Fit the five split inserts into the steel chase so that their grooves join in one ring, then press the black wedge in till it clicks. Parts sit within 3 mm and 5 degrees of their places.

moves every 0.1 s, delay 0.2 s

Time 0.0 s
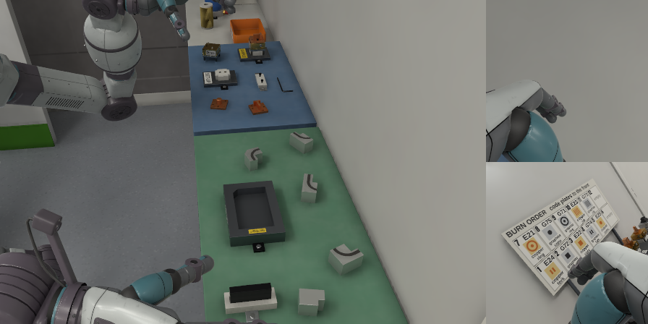C539 R498615325580530551557486419119t521487652i530630654m506630655e406714320 L479593491573536442433524430119t521513652i530370654m506370654e396682554

hold
Li499500500m500502500
Li497500500m500524498
Li494500500m500554482
Li493500499m502567454
Lm503550448
Lm502523461
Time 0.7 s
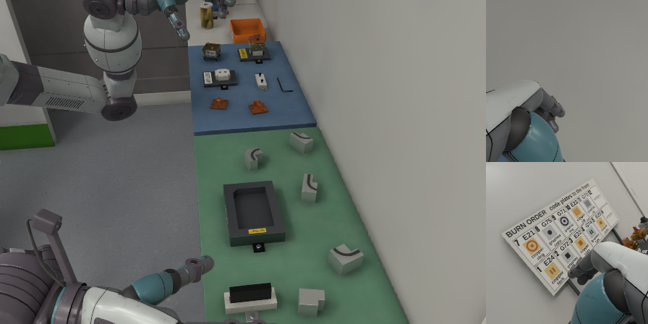C539 R498615325580530551557486419119t521487652i530630654m506630655e406714320 L479593491573536442433524430096t521514652i524372653m506423636e396682554

Lm501506484
Lm500502492
Li499501500m500500494
L503506498501500501500t500497501i499504500
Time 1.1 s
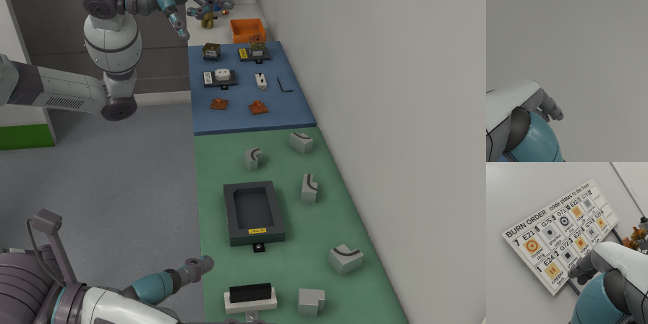C539 R498615325580530551557486419119t521487652i530630654m506630655e406714320 L479593491573536442433524430083t521514652i522375654m508446596e396682554

L506515495503501504500t500493501i499507500
L512527491506502507500t500490501i500507499
L518539487509503510500t500489501i500507499
L522548485510504513500t499490500i500507499
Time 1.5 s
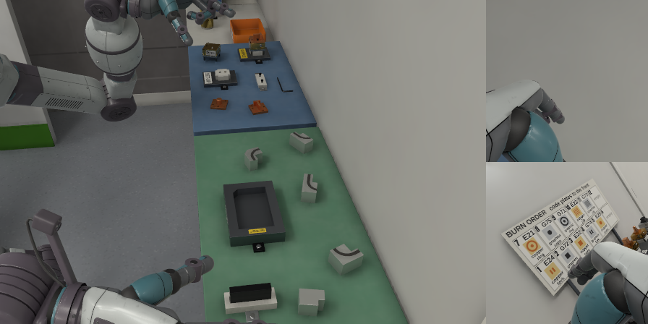C539 R498615325580530551557486419119t521487652i530630654m506630655e406714320 L481599489570542443430524432072t522507653i521384655m508445593e395683554

L523551484511505514500t500489500i500508500e499499501
L524552484511505514500t500489500i500510500e501498501
L523552484511505514500t500489500i500511500e505498498
L523553483510505514500t500489500i500505500e507499495
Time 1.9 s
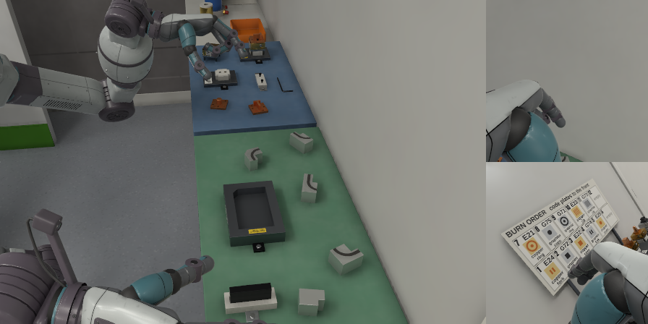C539 R498615325580531551557486419119t521487652i530630654m506630655e406714320 L492624482554565447421518441052t521492653i521395655m508445593e395683553

L524552482510505514500t500491500i500505500
L524551483510505514500t500497500i500505500
L523550483509506514500t501488499i502517498m500500497
L520543486508505512500t500500499i500501500m500501500
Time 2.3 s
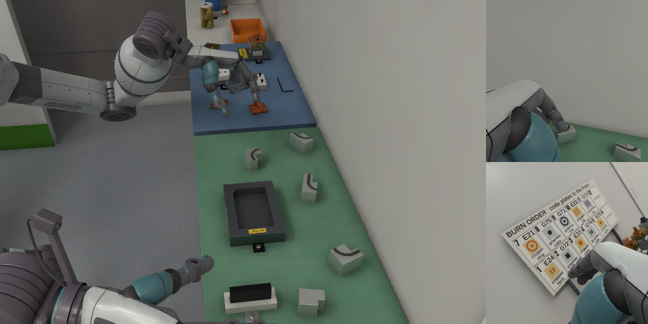C539 R498615325580531551557486419119t521487652i530630654m506630655e406714320 L501647475535582455414509450039t521483653i521403655m508445593e399683550

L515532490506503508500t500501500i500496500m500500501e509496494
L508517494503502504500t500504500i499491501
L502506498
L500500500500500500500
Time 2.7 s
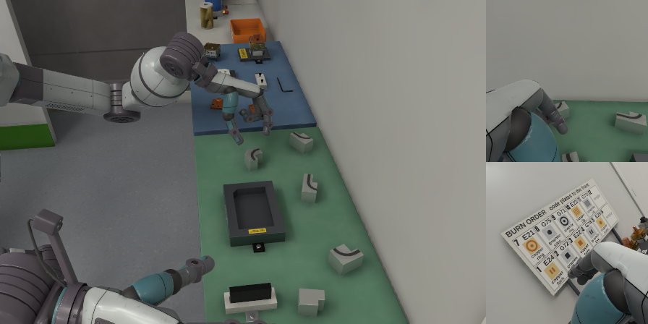C539 R498615325580531551557486419119t521487652i530630654m506630655e406714320 L506659471524588459411503454038t522482653i522403655m508446593e403682547

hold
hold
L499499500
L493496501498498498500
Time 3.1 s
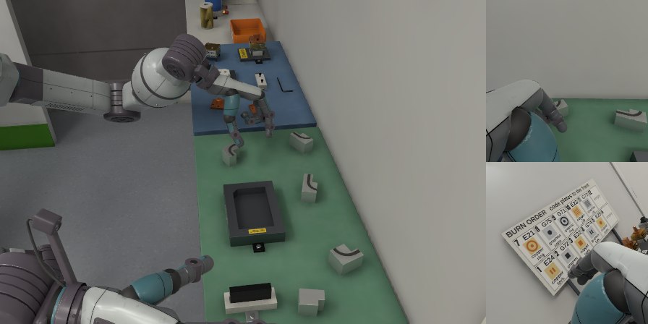C539 R498615325580530551557486419119t521487652i530630654m506630655e406714320 L506659471524588459411503454038t522482653i522402655m508445593e403682547

L485494503494496496500
L473498505490493494500
L466504506487491492500
L470510506488492493500
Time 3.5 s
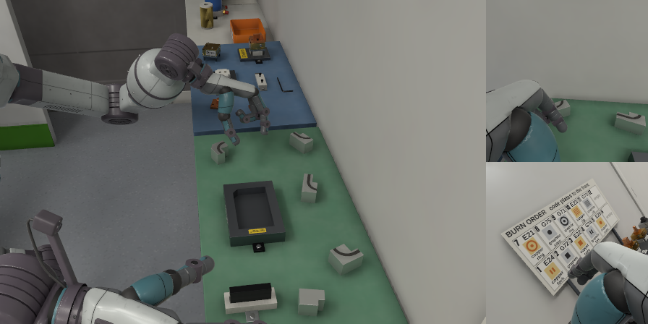C539 R498615325580530551557486419119t521487652i530630654m506630655e406714320 L498657472533582452415504447038t522482653i522402655m508445593e397687548

L480512504492495495500
L491509501496498498500
hold
hold
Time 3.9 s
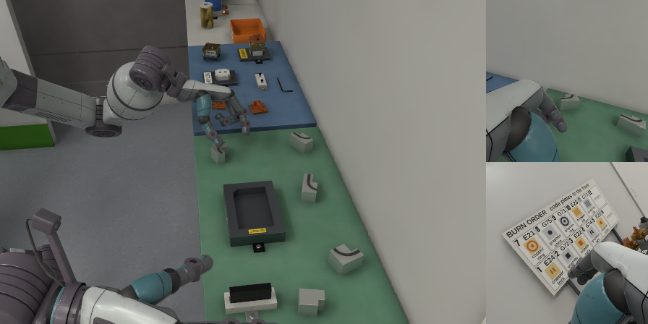C539 R498615325580530551557486419119t521487652i530630654m506630655e406714320 L491661474541574447419503442038t522482653i522402655m508445593e384698548

hold
L496496501502500502500
L492492502505500504500
L486493503510500507500e516478509
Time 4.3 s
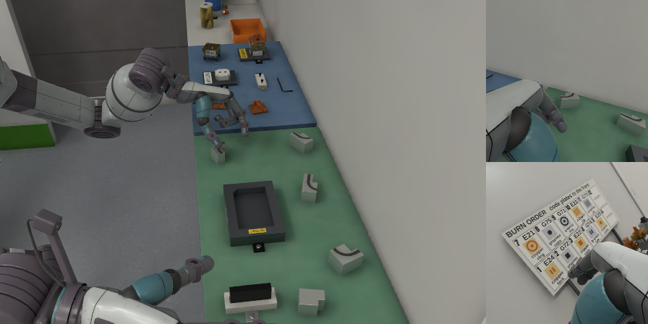C539 R498615325580530551557486419119t521487652i530630654m506630655e406714320 L490660474540576448419503442038t522482653i522402655m508445593e385697548

L483498504513500509500e518475511
L485502504512500508500
L489506503508500506500
L494505501504500503500
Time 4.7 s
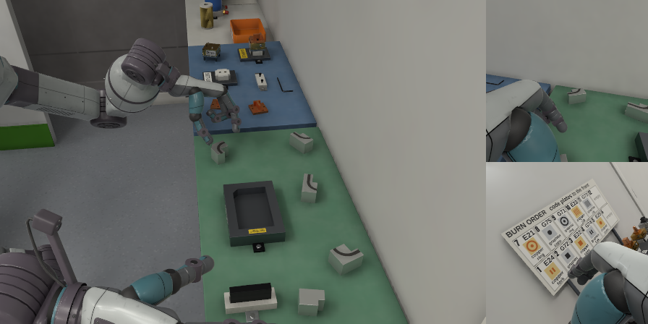C539 R498615325580530551557486419119t521487652i530630654m506630655e406714320 L484660476532586460419503442038t522482653i522402655m508445593e391689552

hold
hold
hold
L504508499500501501500
L506516499
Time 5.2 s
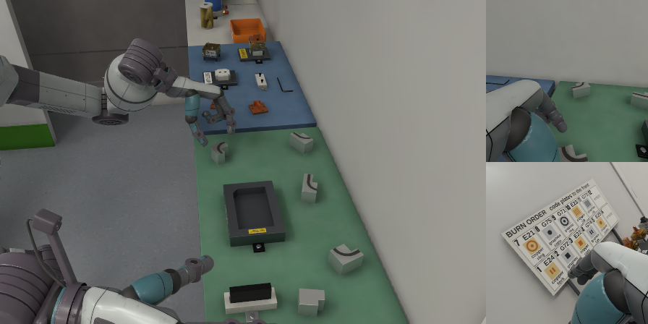C539 R498615325580530551557486419119t521487652i530630654m506630655e406714320 L483661476530588463419503442038t522482653i522402655m508445593e391688552

L504520499500501501500
L501519499
L500512500
hold
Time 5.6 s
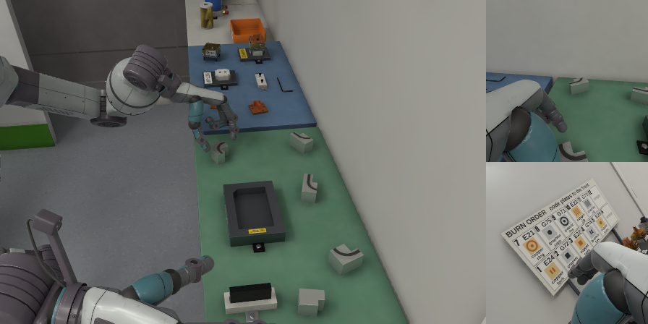C539 R498615325580530551557486419119t521487652i530630654m506630655e406714320 L484668476528588463418502443038t522482653i522402655m508445593e388691552

hold
hold
L500501500500500499500t500496500i500503500
L500502500t499493500i500507500
Lt500489500i501510500
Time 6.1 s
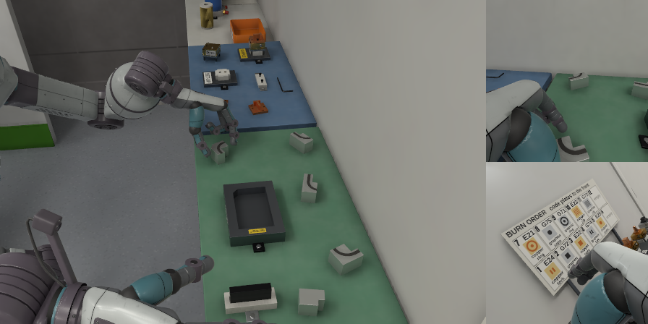C539 R498615325580530551557486419119t521487652i530630654m506630655e406714320 L484669476529588463418502443038t522482653i522402655m508445593e387692552

Lt500489500i501511500
L500500500t500502500i500501500
Lt500499499i500503499m500500498
Lt501491498i501510497m500501496
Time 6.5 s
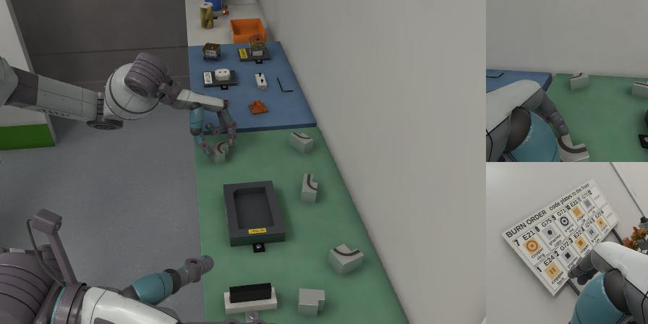C539 R498615325580530551557486419119t521487652i530630654m506630655e406714320 L484670476529588463418503443024t521472653i522411655m508445593e386693552

Lt502478496i503522495
Lm500500496
L500498500m500500496
L500489499m500500496
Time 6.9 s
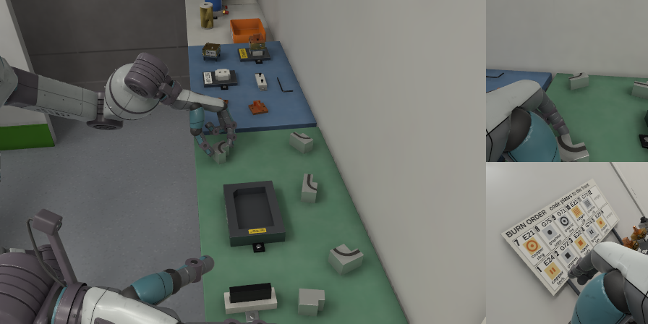C539 R498615325580530551557486419119t521487652i530630654m506630655e406714320 L484670476529588463418503443021t522471653i523413654m508446589e386693552

L500479499m500500496e514488500
L501469497m500500496e520482499
L503465492501502500500e525481495
L508469478501507500500m501500496e531482487
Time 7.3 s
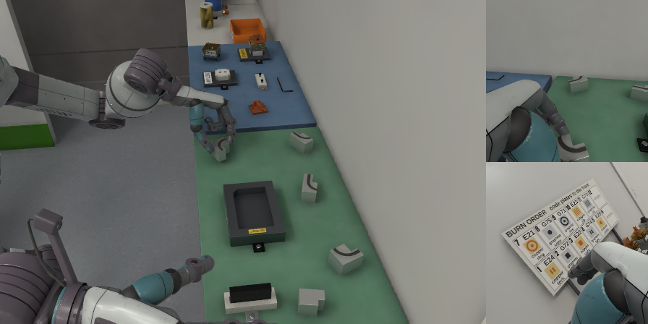C539 R498615325580530551557486419119t521487652i530630654m506630655e406714320 L484665475529588463418503443022t521472653i523414654m508446584e391689552

L514477463501511501500e535484480
L518485454501513501500e534487476
L520490452500514500500m500499498e529490475
L519497452499515500500e523495475
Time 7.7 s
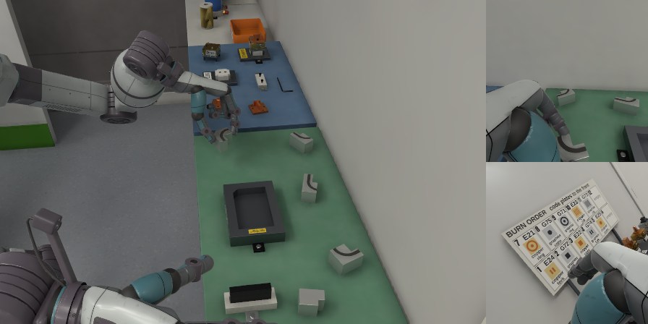C539 R498615325580531551557486419119t521487652i530630654m506630655e406714320 L489653464524589461412503453022t521472653i523414654m509446580e405682544

L518503452499515500500e519496477
L518510453499514499500e515489489
L517514457499513499500e511490493
L513514468498510499500e506499491
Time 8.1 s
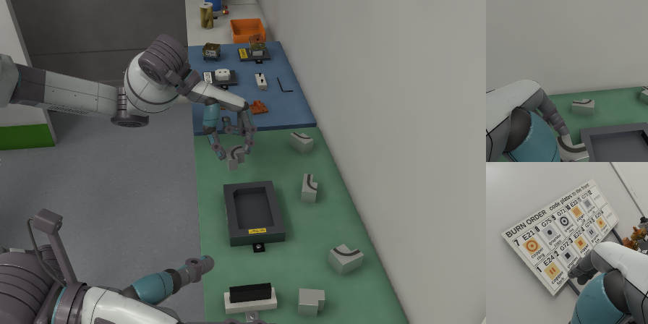C539 R498615325580531551557486419119t521487652i530630654m506630655e406714320 L497654441513589457403503475022t521472653i523414654m509445579e415678535

L508512479498506499500e502506491
L504507490498503499500
hold
hold
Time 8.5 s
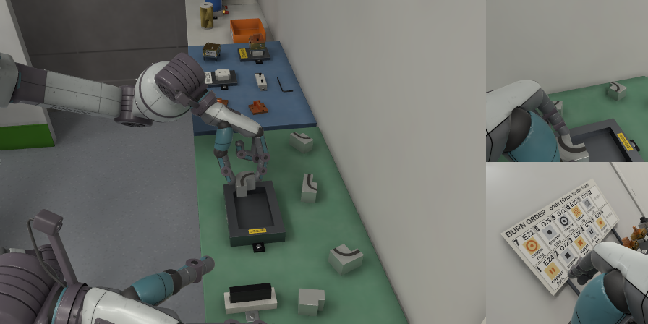C539 R498615325580531551557486419119t521487652i530630654m506630655e406714320 L501659430509589455401503485022t521472653i523414654m509445579e417678532

hold
hold
L499502500499500500500
L499504501498499500500
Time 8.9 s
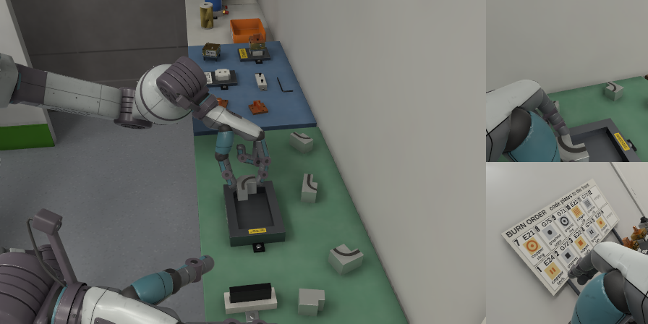C539 R498615325580530551557486419119t521487652i530630654m506630655e406714320 L501659430510588454401503486022t521472653i523414654m509445579e416678532

L499505502
L499504501
L499505500
L499505500
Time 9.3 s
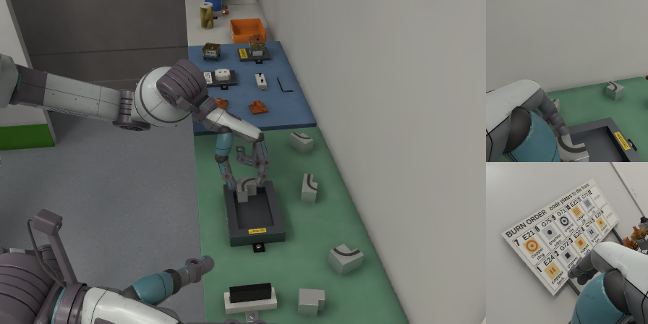C539 R498615325580530551557486419119t521487652i530630654m506630655e406714320 L501661431510587452401503485022t521472653i523414654m509445579e415680532

L498504501t503480495m500499500
L498504501
L497503502
L497503503
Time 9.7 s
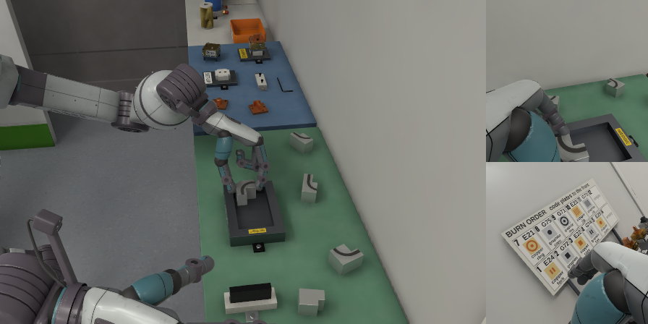C539 R498615325580530551557486419119t521487652i530630654m506630655e406714320 L501664431510587452401503485022t521471653i523413654m509444579e413682533

L496503503
L497503503
L498504502
L499504501
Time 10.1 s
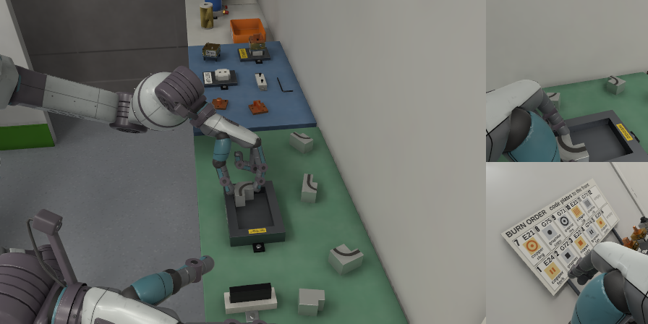C539 R498615325580530551557486419119t521487652i530630654m506630655e406714320 L499666432510587452401503485022t521471653i523413654m509444579e412683534

hold
hold
hold
Ri499500500m500492500
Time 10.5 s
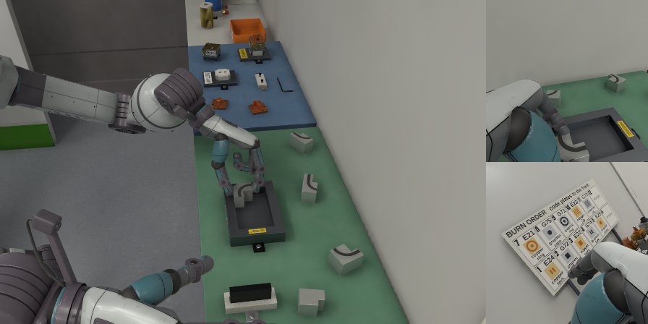C539 R498615325580530551557486419119t521487652i530630654m506630655e406714320 L499666432510587452401503485022t522471653i523413655m509444579e411684534

Ri496500500m500468494
Ri493500499m501438471
Ri493500499m502435445
Rm502459451
Rm502485471
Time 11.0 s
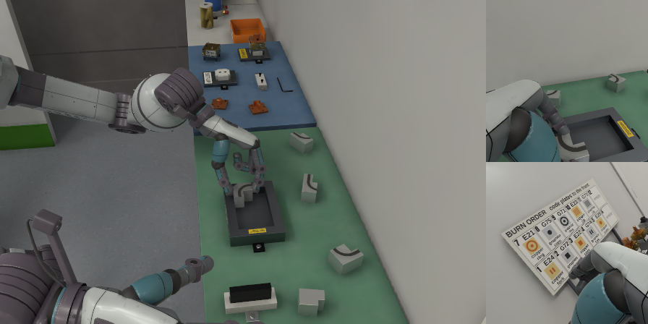C539 R498615325580530551557486419093t521486652i524629653m507569627e406714320 L499666432510587452401503485022t522471653i523413655m509444579e411684534

Rm501497491
Rm501499493
hold
hold
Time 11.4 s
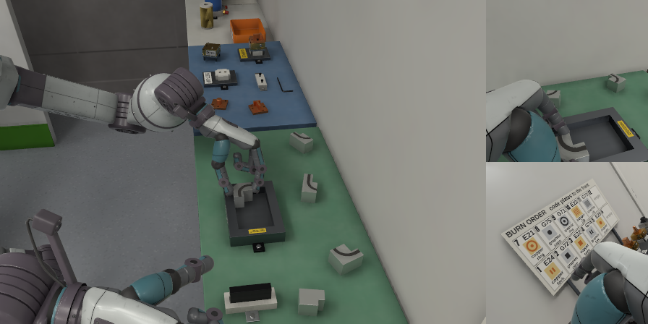C539 R498615325580530551557486419085t521486652i522629653m509554597e406714320 L499666432510587452401503485022t522471653i523413655m509444579e411684534

R508504502500502504500t500501500i500492502 L499501500t502485497i502516497
R518509505500504508500t500505501i500488502 Lt501494499i501506499
R527515514499507514500t500508501i500486501 L499500500t500501500i500500499
R530522523499510519500t500510501i500488500 L499499500i500500499
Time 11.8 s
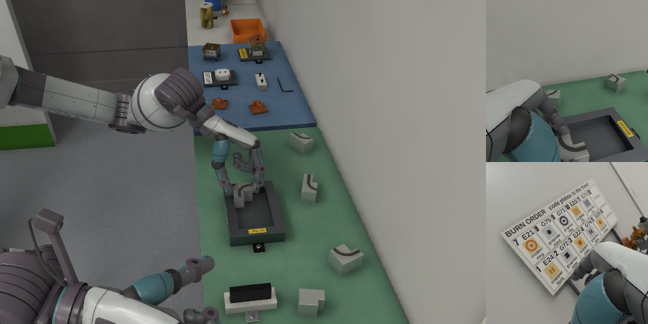C539 R502617326580535549555490417080t521488652i522623654m509554593e408712318 L499666432510587452401503485022t522471653i523412655m509444579e411684534

R526528534498513522500t500510501i500490500 Lt500502500i500500499
R520530539497514522500t500511500i500490500 L500498500
R512523531497512517500t500511500i500489500 L500496501t500503500i500499500
R508515519498508511500t500511500i500489500e518474485 L500494501t500506500i499494500m500501503
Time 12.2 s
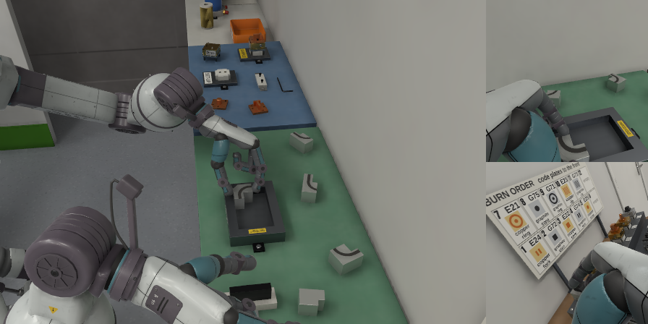C539 R512629338574558535541502409061t522500653i522608654m509554593e419699308 L499666432510587452401503485025t522472653i523410654m509444579e411684534

R506511512499505508500t500510500i500489500e508471478 L500493501m500500507
R506509510499504507500t500511500i500495500e502457464 L499492500t499505500i499496500m500500507
R506510511499505506500t500510500i500496500e498441454 L499493501m499500507
R507510512499505506500t500503500i499500500e499431454 L500493501m499501506
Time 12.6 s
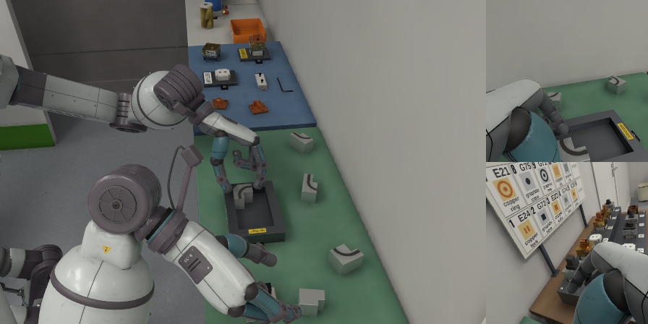C539 R515635344570567526532504405043t522512653i522596654m509554593e423685298 L499663432510587452401503485032t522477653i522405654m509445583e412682534

R506509510499504506500t500506499i501490499m500500499e501434464 L500493502m500501506
R504507507500503505500t499500500i500499500m499500500e504454480 L500495503
R503505505500502504500t500503500e505473491 L500497504500499500500m500500503
R503504504500501503500t500506500i500497500e505482496 L500498504
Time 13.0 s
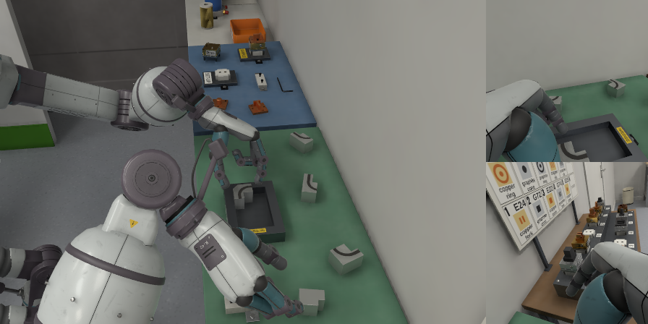C539 R517639348566573519524504403033t522520653i522591654m509554592e424660283 L499661433510587452401503485034t521479653i521405654m509445591e413681534

R503503504500501502500t501500500i499501500e504483496 L500497505500499500500
R503503504500501502500t500502500e504482496 L499497505
R503503504500501502500e505482497 L499497504501499500500
R503503504500502502500e506482498 L500498504
